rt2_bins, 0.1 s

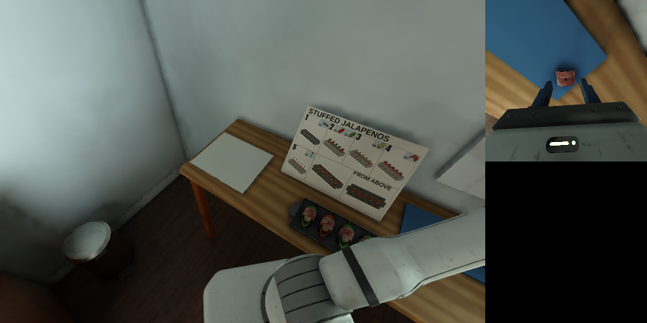R 91 -678 889, 0 0 -100, 9 -100 0, 55. Base. Head -9 48. Camera 1 137 1568, 65 -11 -75, -16 -99 0

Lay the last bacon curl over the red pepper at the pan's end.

0 128 129 127 128 128 128 128 128 128 128 128 128
